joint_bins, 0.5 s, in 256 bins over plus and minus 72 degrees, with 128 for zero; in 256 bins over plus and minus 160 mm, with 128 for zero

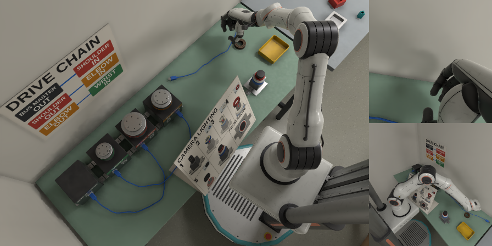R joints 54 41 95 61 37 -88, 573 -441 63, 18 26 -95, 88 -47 4, 17, tips 24 40 155, 25 93 157, 9 62 105, -14 57 93, -30 55 84. Torso joints 587. Base. Camera 232 398 1245, 20 -27 -94, -82 -57 -1

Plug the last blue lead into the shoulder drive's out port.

107 115 151 151 108 145 31 128 128 128 128 128 128 128 128 128 128 128 128 128 128 128 128 128 128 128
